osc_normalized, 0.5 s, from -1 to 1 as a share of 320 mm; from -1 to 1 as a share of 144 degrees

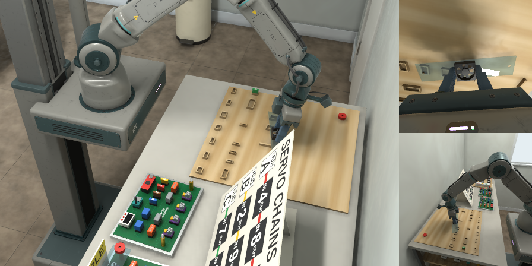R 578 26 888, -18 -2 -98, 25 -97 -3, 39. Base. Camera 652 -1046 1835, -21 71 -67, 96 28 0

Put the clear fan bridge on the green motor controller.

[-0.151, -0.107, 0.160, -0.027, -0.011, -0.173, 0.48, 0.000, 0.000, 0.000]
